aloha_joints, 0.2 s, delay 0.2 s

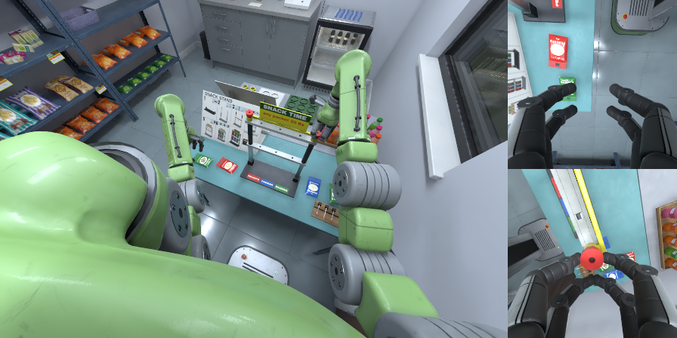R joints -18 35 65 11 57 -144 93, 611 -31 414, 0 -1 -100, 95 -32 0, 23, tips 19 -19 145, 18 19 145, -18 7 145, -18 -3 146. L joints 40 -17 82 46 57 -143 17, 405 463 288, 0 0 -100, -100 0 0, 45, tips 18 31 146, 18 -30 146, -18 -30 146, -18 30 146. Torso joints 831. Base. Camera 97 29 912, 47 21 -86, 40 -92 0
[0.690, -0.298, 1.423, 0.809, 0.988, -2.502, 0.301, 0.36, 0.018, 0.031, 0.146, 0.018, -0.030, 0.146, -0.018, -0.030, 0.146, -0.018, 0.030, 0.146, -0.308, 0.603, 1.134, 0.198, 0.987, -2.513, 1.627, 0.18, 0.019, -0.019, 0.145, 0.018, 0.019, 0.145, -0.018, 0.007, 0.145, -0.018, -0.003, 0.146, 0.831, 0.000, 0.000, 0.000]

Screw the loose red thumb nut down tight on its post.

[0.690, -0.302, 1.441, 0.794, 0.987, -2.501, 0.299, 0.36, 0.018, 0.031, 0.146, 0.018, -0.030, 0.146, -0.018, -0.030, 0.146, -0.018, 0.029, 0.146, -0.306, 0.602, 1.127, 0.220, 1.013, -2.537, 1.688, 0.06, 0.019, 0.009, 0.131, 0.015, -0.022, 0.120, -0.018, -0.032, 0.117, -0.018, 0.036, 0.115, 0.828, 0.000, 0.000, 0.000]
